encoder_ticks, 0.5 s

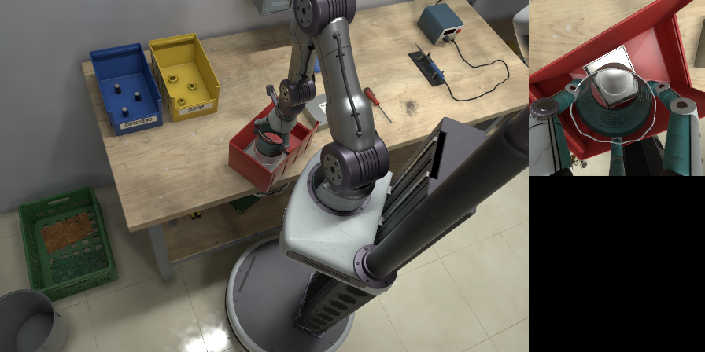R joints 42 42 145 -17 121, 260 -179 127, 13 -12 -98, -95 -30 -9, 79, tips 0 -51 123, 39 22 123, -38 22 123. Torso joints 730. Camera 144 508 1052, 8 -51 -86, -92 -37 13
2524,2526,3696,1852,3423,79,0,-51,123,39,22,123,-38,22,123,730

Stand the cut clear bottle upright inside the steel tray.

2524,2565,3695,1809,3422,65,0,-40,124,21,11,121,-21,8,120,730
